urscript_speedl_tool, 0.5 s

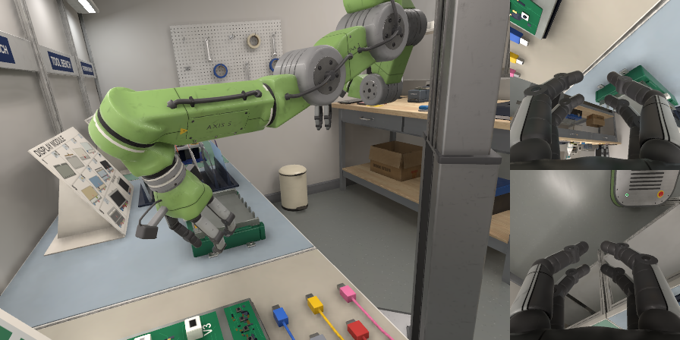R 260 232 1232, 0 100 0, -36 0 -93, 15, tips 18 -16 147, 18 16 147, -18 16 147, -18 -16 147. L -107 271 483, 24 90 37, -84 0 55, 31, tips 18 23 146, 18 -23 146, -18 -23 146, -18 22 146. Base. Camera 371, -3 30 95, 99 10 0

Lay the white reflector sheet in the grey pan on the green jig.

speedl(in_tool([-0.001, -0.001, 0.001, 0.00, 0.00, 0.00]), a=5) # right
rq_move(224) # right
set_thumb([0.000, 0.000, 0.000]) # right
set_index([0.000, 0.000, 0.000]) # right
set_middle([0.000, 0.000, 0.000]) # right
set_ring([0.000, 0.000, 0.000]) # right
speedl(in_tool([-0.001, 0.001, 0.000, 0.00, 0.00, 0.00]), a=5) # left
rq_move(193) # left
set_thumb([0.000, 0.000, 0.000]) # left
set_index([0.000, 0.000, 0.000]) # left
set_middle([0.000, 0.000, 0.000]) # left
set_ring([0.000, 0.000, 0.000]) # left
set_base([0.092, -0.092, 0.597])
